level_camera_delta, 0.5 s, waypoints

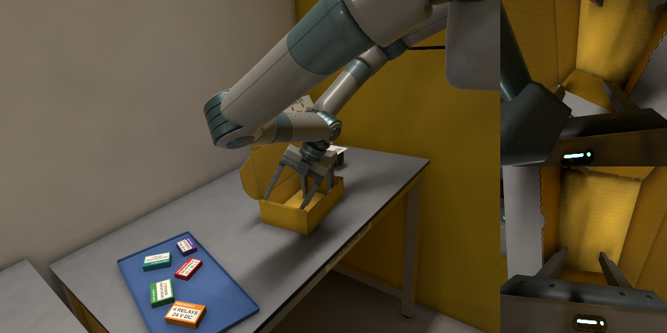R 159 569 1045, 0 100 0, -79 0 61, 78. L 39 510 923, -50 87 5, 82 49 -29, 95. Base. Camera 584, -5 38 92, 99 12 0

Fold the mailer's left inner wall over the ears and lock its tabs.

R506520499500500499499 L494507496495513505500 B500500500
